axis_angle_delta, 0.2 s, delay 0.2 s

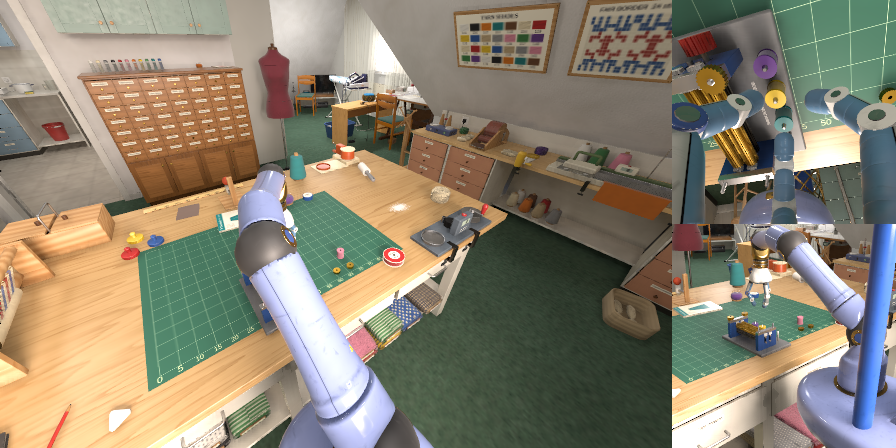R 628 -65 141, 0 0 -100, -65 -76 0, 38, tips 0 -27 147, 24 14 147, -23 14 146. Camera 15 106 689, 68 -42 -60, -52 -85 0

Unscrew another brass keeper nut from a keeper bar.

position: 1.2 2.8 0.0; rotation: -0.01 0.00 -1.00 17.8; gripper: 3.8; thumb: 0.0 -0.1 0.0; index: 0.0 0.1 0.0; middle: 0.0 0.0 0.0
